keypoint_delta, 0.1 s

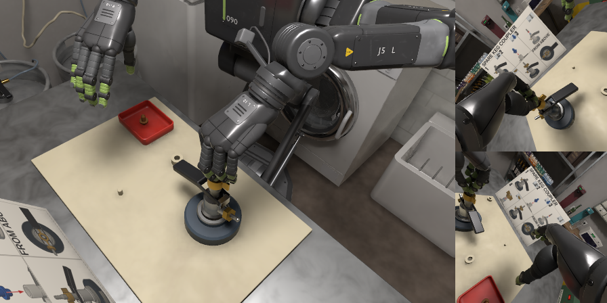R -169 418 506, -8 99 -12, -25 -14 -96, 96, tips 15 -12 123, 21 106 124, 4 106 126, -13 107 122, -28 104 102. L 19 457 360, -6 99 -11, 81 11 57, 0, tips 17 -40 125, 22 -49 125, 3 -58 128, -12 -47 122, -27 -49 109. Base. Camera 1528, 6 76 65, 100 -8 0

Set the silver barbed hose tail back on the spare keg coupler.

R500500500t500500501i500500501m500500500r500501500l500500500 L500501499504501503497500498t500501500i500497500m501499500r500497500l500497500 B500500500
